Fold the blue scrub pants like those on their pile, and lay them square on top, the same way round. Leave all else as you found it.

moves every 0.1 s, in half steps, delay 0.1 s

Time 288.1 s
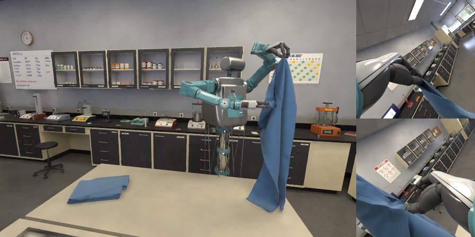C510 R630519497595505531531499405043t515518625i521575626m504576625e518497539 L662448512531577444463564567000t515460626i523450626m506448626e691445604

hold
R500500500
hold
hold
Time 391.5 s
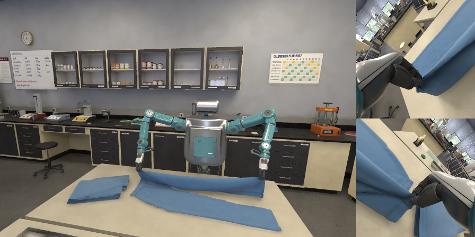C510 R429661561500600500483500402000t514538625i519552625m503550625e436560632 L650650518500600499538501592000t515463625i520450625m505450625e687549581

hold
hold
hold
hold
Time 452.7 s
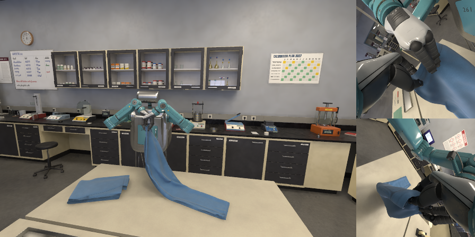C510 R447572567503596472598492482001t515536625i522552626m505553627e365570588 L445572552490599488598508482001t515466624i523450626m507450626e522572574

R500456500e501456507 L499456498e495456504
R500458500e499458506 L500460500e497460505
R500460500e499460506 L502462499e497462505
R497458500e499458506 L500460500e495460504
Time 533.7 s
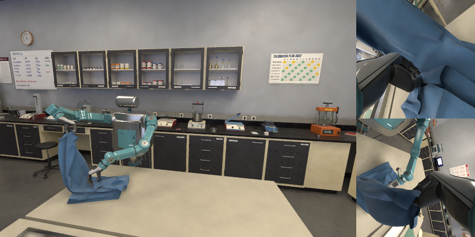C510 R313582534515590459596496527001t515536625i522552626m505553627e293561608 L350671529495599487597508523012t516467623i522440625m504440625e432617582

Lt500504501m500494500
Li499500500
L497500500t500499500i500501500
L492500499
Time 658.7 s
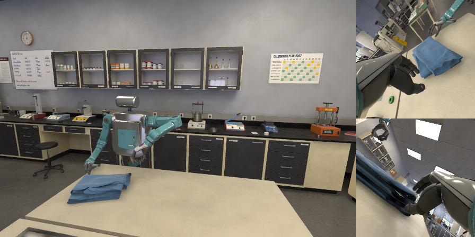C510 R317676571531550419518413453048t515516624i521578625m504578625e296648685 L432629539495600499597505524033t515477624i521429625m504429625e499567599

R510500477
R510502477
R508502478
R507500479
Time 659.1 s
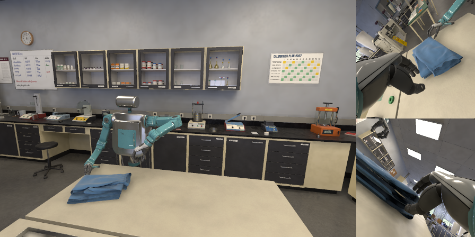C510 R319677566532550419518413453048t515516624i521578625m504578625e297649681 L432629539495600499597505524033t515477624i521429625m504429625e499567599

R506500482
R507500487
R504500492
hold
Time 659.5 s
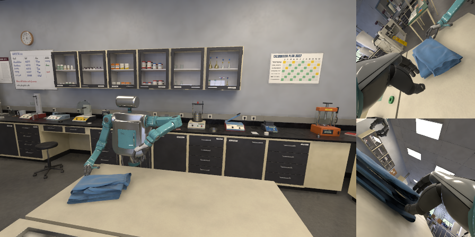C510 R320677562531550419518413453048t515516624i521578625m504578625e298649677 L432629539495600499597505524033t515477624i521429625m504429625e499567599

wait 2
Rt500505500i500496500m500496500
Rt500506500i500495500m500495500
Ri500495500m500495500
Rt500504500i500495500m500495500
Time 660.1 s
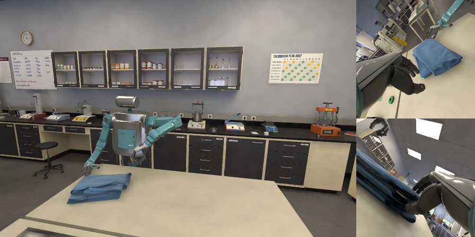C510 R320677561531550419518413453040t515520624i521575626m504575625e298649677 L432629539495600499597505524033t515477624i521429625m504429625e499567599

Rt500504500i500495500m500495500
Rt500504500i500495500m500495500
Rt500499500i500494500m500495500
Rt500499500i500494500m500495500
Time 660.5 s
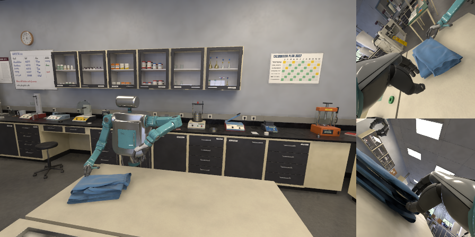C510 R320677562531550419518413453032t515523625i521569626m504569625e298649677 L432629539495600499597505524033t515477624i521429625m504429625e499567599

Ri500494500m500495500
Ri500494500m500495500
Ri500494500m500495500
Ri500494500m500495500
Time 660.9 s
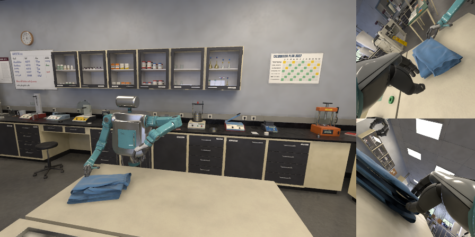C510 R320677562531550419518413453027t515521625i521562626m504563625e298649677 L432629539495600499597505524033t515477624i521429625m504429625e499567599

Ri500493500m500495500
Ri500493500m500495500
Ri500493500m500494500
Ri500492499m500494500
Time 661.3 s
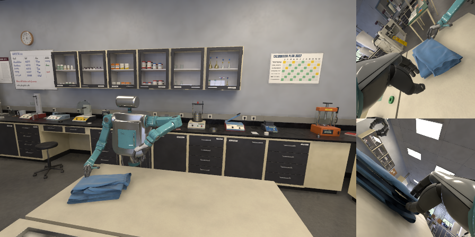C510 R320677561531550419518413453021t515521625i521556626m504558626e298649677 L432629539495600499597505524033t515477624i521429625m504429625e499567599

Ri500492498m500494500
Rm500494499
Rm500493499
Rt500511498i499495498m500496498
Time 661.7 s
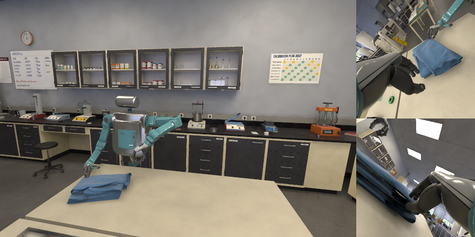C510 R320676561531550419518413453014t515521625i521549625m504552626e298649677 L432629539495600499597505524033t515477624i521429625m504429625e499567599

Rt500512498i499495498
Rt500513498i499494498m501497498
hold
Rt501508499i500495498
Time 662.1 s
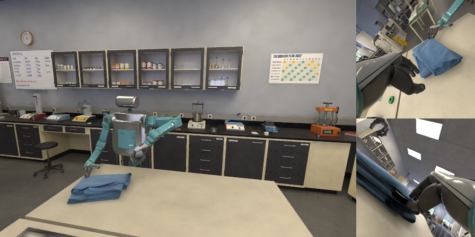C510 R320676562531550419518413453007t515527624i521547625m504551626e298649677 L432629539495600499597505524033t515477624i521429625m504429625e499567599

Rt501508498i500495498m500495498
Rt501510498i500494498
Rt501511498m500494498
Rt501512497i499494497
Rt501514497i498493497m500494497
Rt501515497i498492497m500493497
Rt501516496i498491496
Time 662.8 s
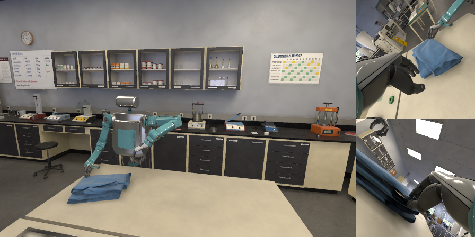C510 R320676562531550419518413453005t515528624i521547625m504550626e298649677 L432629539495600499597505524033t515477624i521429625m504429625e499567599

Rt502517496i499490496m501492497
Rt502518495i499490496m501491496
Rt502519494
Rt502521494i500489495m501491495
R500502500t503522493
R500500500t503520494i502491496
R498498501t502515496i502494498m502494497
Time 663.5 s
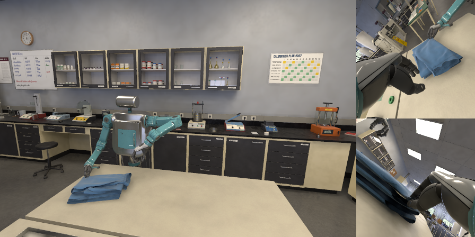C510 R321676562532550419518413453003t514529625i518545623m502548626e298649677 L432629539495600499597505524033t515477624i521429625m504429625e499567599

R498494501t502511497i503496498m502495497
R498494501t501509498i502497499m502496498
R498494501t501509498
R498492501t500510498i499495498m501495498
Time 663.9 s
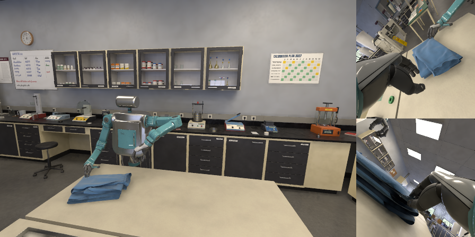C510 R320675562531550419518413453003t515529624i521547624m504548626e298649678 L432629539495600499597505524033t515477624i521429625m504429625e499567599

R497490500500498500500t500511497i499494497m500495497
R496488498t501512497i499493497
R496488498t501513496m500495497
R498492497500498500500t501514496i500492496m501495497
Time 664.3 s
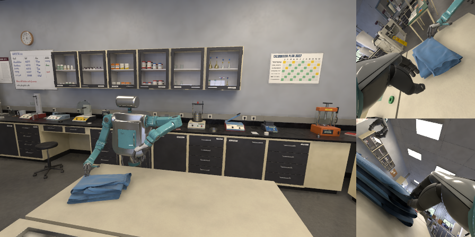C510 R320673562532550420518413453002t516530625i520547624m504547626e296648678 L432629539495600499597505524033t515477624i521429625m504429625e499567599

R495498497t501515496i500491496m501494497
R493500495500496500500t501515495i499490496
R495500494500496500500t501516495
R494498492500496500500t501517494i498489495m500493496
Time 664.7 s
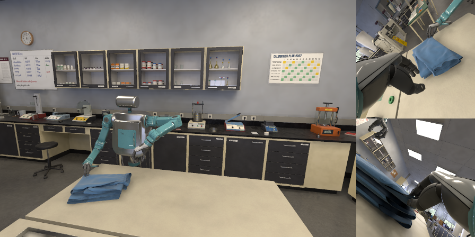C510 R319673561534550420519413454002t516531624i521547624m504547626e295648677 L432629539495600499597505524033t515477624i521429625m504429625e499567599

R494500492500496500500t501518494i500488495
R495500491500496500500t501519493i500488494m501493496
R495500491500496500500t502521493i501487494
R494500489500496500500
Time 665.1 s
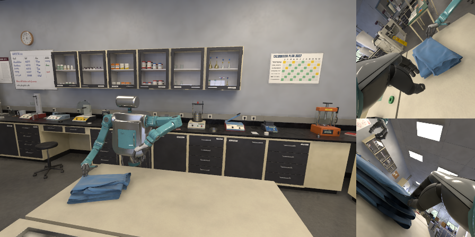C510 R319672559536550421521413455001t515530624i520545624m503546625e292647673 L432629539495600499597505524033t515477624i521429625m504429625e499567599

R494500489t502524492i499488494m501493496
R494500489500496500500t502524491i499486493
R494500489t502525491m501492495
R496500488500496500500t502526490i499484492
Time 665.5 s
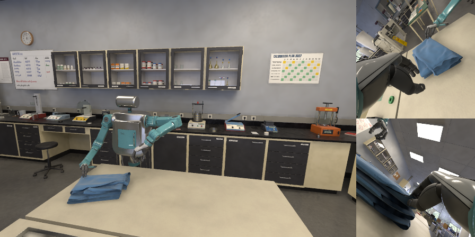C510 R318672557539550422522413455001t516531624i520546624m504546625e291646670 L432629539495600499597505524033t515477624i521429625m504429625e499567599

R496500488t502527490m500491495
R496500488500498500500
R497500490501498502500t502529489i498483491
R497500490m500491494
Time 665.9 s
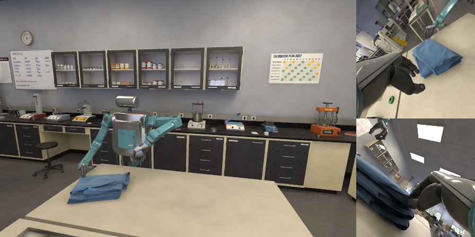C510 R317672555540550423522413456000t516531624i521546624m505546625e290645667 L432629539495600499597505524033t515477624i521429625m504429625e499567599

R495500491500498500500
R496500495
hold
hold
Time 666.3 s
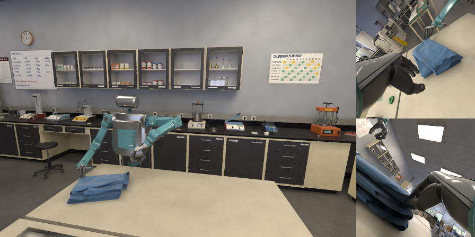C510 R316672553541550424523413456000t516531624i520546624m503545624e290645665 L432629539495600499597505524033t515477624i521429625m504429625e499567599

hold
R500500497
hold
R500502497499498498500
R500502497
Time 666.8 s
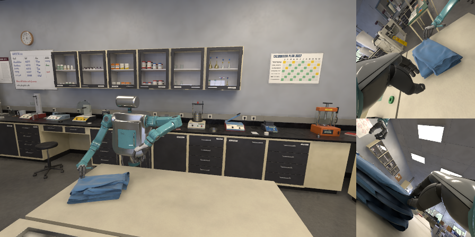C510 R317672553542549424523413456000t516531624i520546624m503545624e290645665 L432629539495600499597505524033t515477624i521429625m504429625e499567599

R501502494
R502502493497500500500
R502502493497498500500
R499502493
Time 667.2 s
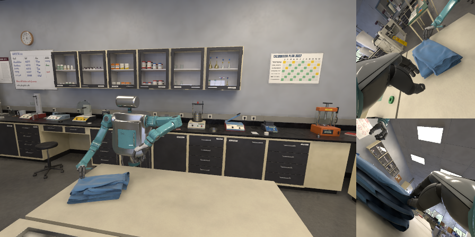C510 R317673552542548423523412458000t516531624i520546624m503545624e291645664 L432629539495600499597505524033t515477624i521429625m504429625e499567599

R499502493499498498500
R502504493
R502502493497500500500
R501502494497500500500
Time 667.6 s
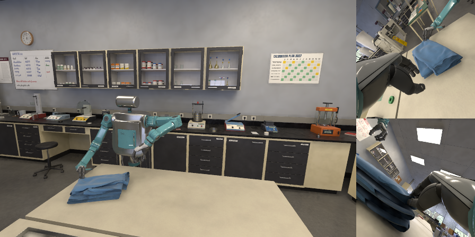C510 R317673551543547423523412459000t516531624i520546624m503545624e292645661 L432629539495600499597505524033t515477624i521429625m504429625e499567599

R501502494
R501502494499498498500
R502504496
R502502496
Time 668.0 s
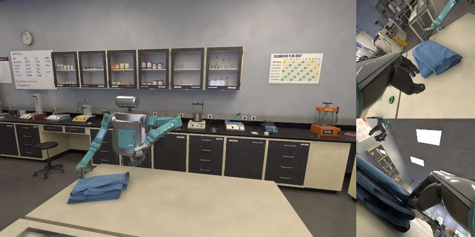C510 R317674550545546423522411460000t516531624i520546624m503545624e293645659 L432629539495600499597505524033t515477624i521429625m504429625e499567599

hold
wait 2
R498502501
R498502504498502501500
R498500507
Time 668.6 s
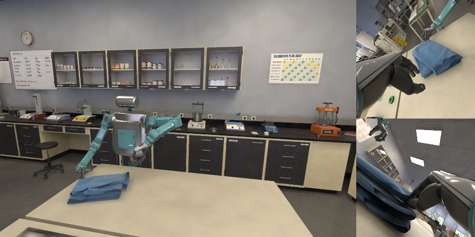C510 R317674550544546423523411460000t516531624i520546624m503545624e293645659 L432629539495600499597505524033t515477624i521429625m504429625e499567599

R497500510500502500500
R496500511
R496500511500504500500
R496500511
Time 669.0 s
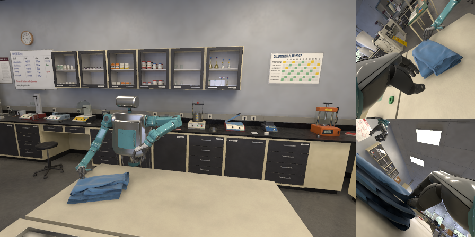C510 R317674552543546422522411460000t516531624i520546624m503545624e292646661 L432629539495600499597505524033t515477624i521429625m504429625e499567599

R497500512500504500500
R496500511
R496500511500502500500
R496500508
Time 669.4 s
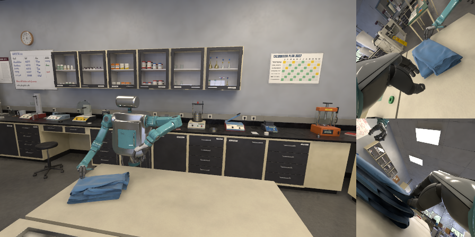C510 R316674554541546421521411460000t516531624i520546624m503545624e292646665 L432629539495600499597505524033t515477624i521429625m504429625e499567599

R496500508500502500500
hold
hold
hold
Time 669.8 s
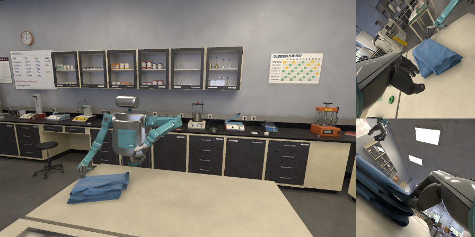C510 R316674556540546421521411459000t516531624i520546624m503545624e292646667 L432629539495600499597505524033t515477624i521429625m504429625e499567599

Rt502526490i498486493m502495497
Rt500512496i500502499m501506500
Rt499496499i500520501m499521501
Rt498489500i501524501m500528502
R500498500t498485501i499520500m501523500
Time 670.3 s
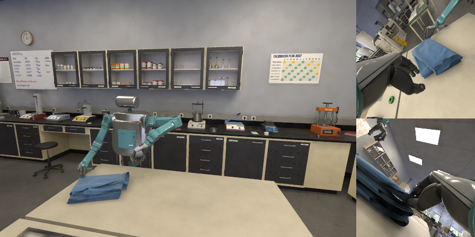C510 R315674555540546421521411459010t516532623i521556625m503557625e292646667 L432629539495600499597505524033t515477624i521429625m504429625e499567599

Rt499490501i500513500m502511499
Rt500493501i499505500m501502499
Rt500493501
hold
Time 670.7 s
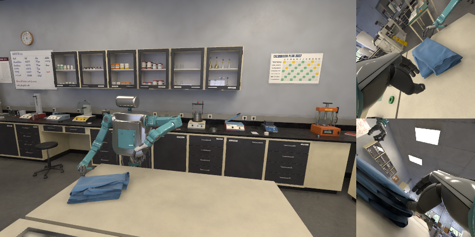C510 R315673555540546421521411459035t515524624i521573625m504574625e292646667 L432629539495600499597505524033t515477624i521429625m504429625e499567599

Rt500493501
Rt499493501
Rt499492501
R500502500
hold
R500502503t499492500
R500502503
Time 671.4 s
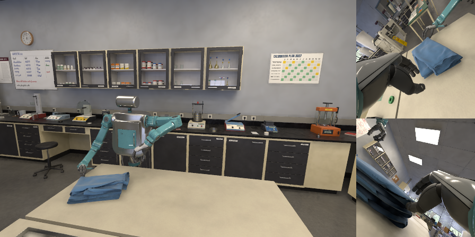C510 R315673555540546421521411459037t515522624i521573625m504573625e292646667 L432629539495600499597505524033t515477624i521429625m504429625e499567599

R500502503
hold
R500502503
hold
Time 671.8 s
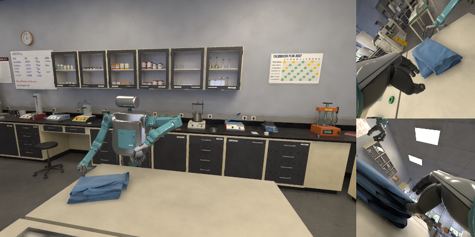C510 R315672556540546421521411459038t515520624i521573625m504573625e292646667 L432629539495600499597505524033t515477624i521429625m504429625e499567599

R500502503
R499502506
R499502511t500495501
R495502517501502502500
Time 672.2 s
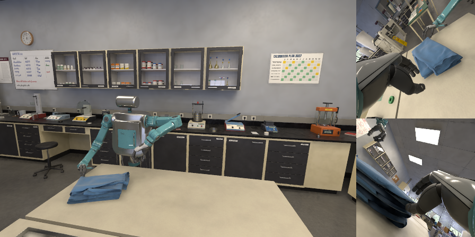C510 R315672557540546421521411459040t515519624i521573625m504573625e291646668 L432629539495600499597505524033t515477624i521429625m504429625e499567599

R493502521t500496501
R492500522t500502500
R490498523502500499500t500505499
R490500526
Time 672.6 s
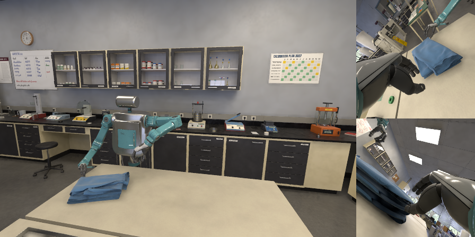C510 R313673561539547421521412458042t515516625i521573625m504573625e290646672 L432629539495600499597505524033t515477624i521429625m504429625e499567599

R488500527501500502500
R488500527501500502500
R490500526t500501500
R490498523503502500500
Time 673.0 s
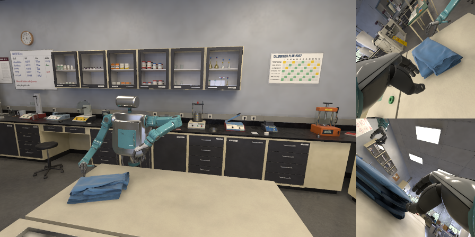C510 R311673567539548421521412457038t515520624i521573625m504573625e288645678 L432629539495600499597505524033t515477624i521429625m504429625e499567599

R489494521508502504500
R490488520515502506500
R489480519520504510500
R491470517521504511500
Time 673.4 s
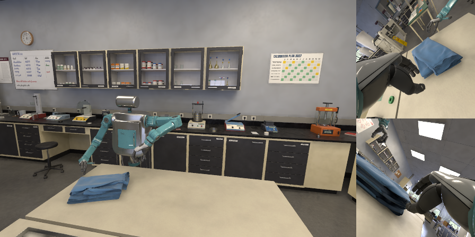C510 R309671571536555425523417450038t515520624i521573625m504573625e284642684 L432629539495600499597505524033t515477624i521429625m504429625e499567599

R490462516520504510500
R491460515522504508500
R491458512522502508500
R492456509523502510500
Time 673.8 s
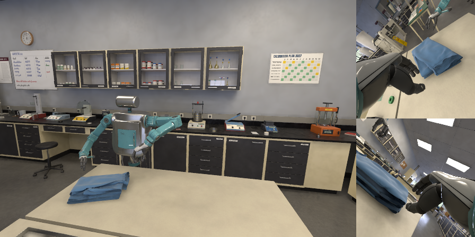C510 R306664575529569434527428437038t515520624i521573625m504573625e272631688 L432629539495600499597505524033t515477624i521429625m504429625e499567599

R495458507523502510500
R497456505524504511500
R495456507526504510500
R491454507526504510500
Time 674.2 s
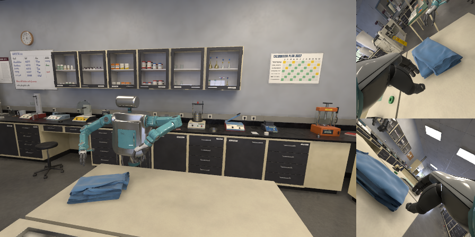C510 R305655577522581446530442425038t515520624i521573625m504573625e257613683 L432629539495600499597505524033t515477624i521429625m504429625e499567599

R489454506525504509500
R491454505525504509500
R495456504525502509500
R497456502522502508500
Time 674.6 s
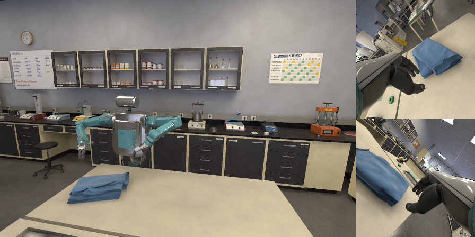C510 R303646578514591461531459414038t515521624i521573625m504573625e250594676 L432629539495600499597505524033t515477624i521429625m504429625e499567599

R498456501521502507500
R498458501519502505500
R498460501518502506500
R498464501515502506500
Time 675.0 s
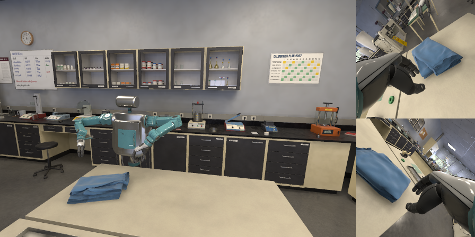C510 R302637579509596475531473409038t515521624i521573625m504573625e249588673 L432629539495600499597505524033t515477624i521429625m504429625e499567599

R500472500511502504500
hold
R500496500503500500500
R499500498
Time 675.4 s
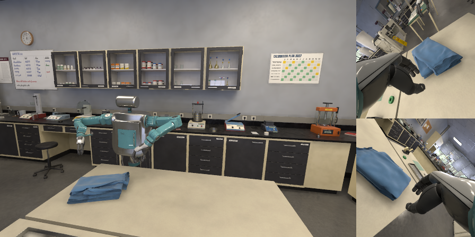C510 R302633580506598482531480407038t515521624i521573625m504573625e249587671 L432629539495600499597505524033t515477624i521429625m504429625e499567599

hold
R500500500t500497500i500503500m500503500 Lt500503500i500497500m500497500
R498496501t500491500i500509500m500509500 L504498505t500509500i500491500m500492500
R497494502t500486500i500514500m500514500 L509496508500498500500t500514500i500486500m500487500
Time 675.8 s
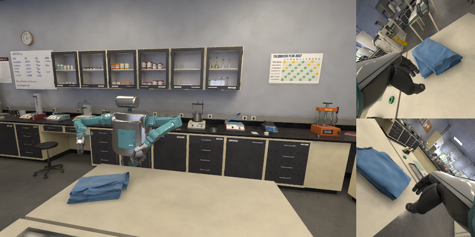C510 R302633580506598482531481407043t515518624i521576625m504576625e249587670 L433629540495600499597505524039t515480624i521426625m504426625e499567600

R495490504t500482500i500517500m500517500 L511494511500494500500t500517500i500483500m500483500
R495488504500502500500t500481500i500516500m500518500 L513492513501494502500t500518500i500482500m500482500e518514519
R494486505t501484500i500518499m500518500 L515492516500494503500t500517500i500482500m500482500
R494486505t501487499i500514499m500514500 L518492516498494501500t501515499i500484499m500483500
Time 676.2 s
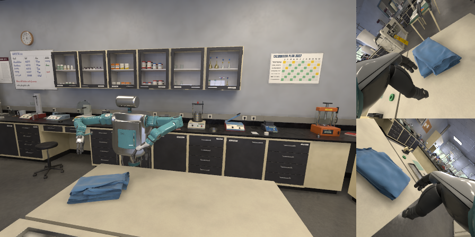C510 R301631580506598482530481407081t515499624i521594626m504595626e249586671 L435628542494600499596506527075t515498625i521407626m504408625e502569603

R492486506t500492499 L516490518500494500500t500512498
R492484506500502500500t500495499 L518490519500494500500
R492484506 L519490518500492503500
R492484506500502500500 L520490520500492503500t500501500
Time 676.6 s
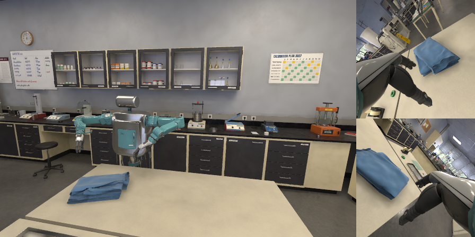C510 R299627582506598482529481406096t515488623i521604625m504606626e249584674 L439626546493600498594507533096t515512623i521396625m504394625e507572610

R491482505 L520490520500492500500
R491482505500502500500 L519488521500492500500
R492482506 L519490521501494502500
R493484508 L519490521500494503500
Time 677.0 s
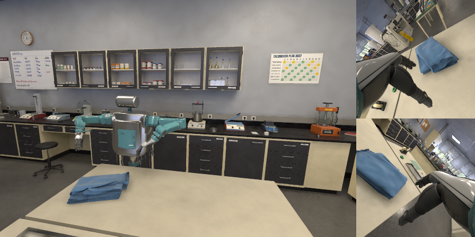C510 R297623583506598481528480406096t515488623i521604625m504606626e248582676 L443623550493600497592508538096t515512623i521396625m504394625e510575617

R492484506500502500500 L519490518498492501500
R491484505 L518490519500492500500
R492484503 L518490519501494502500
R494486505 L518492516501494502500
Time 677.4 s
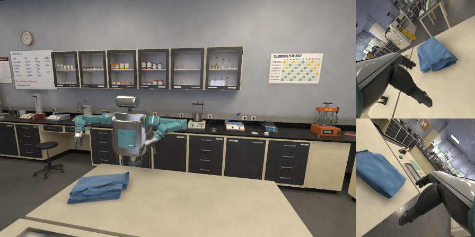C510 R296620584506598481527480406096t515488623i521604625m504606626e248581678 L447621554492600496590509542096t515512623i521396625m504394625e512578622

R494488505500502500500 L517492515500494500500
R494488505 L514492514500494500500
R495488504 L511494511498496501500
R494490502 L510494510498496501500
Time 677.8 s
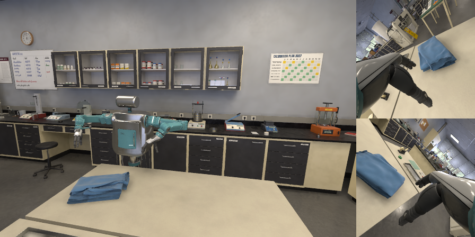C510 R294618585506598481527480406096t515488623i521604625m504606626e248580679 L450620557492600496588509546096t515512623i521396625m504394625e514581627

hold
hold
R500500500
hold
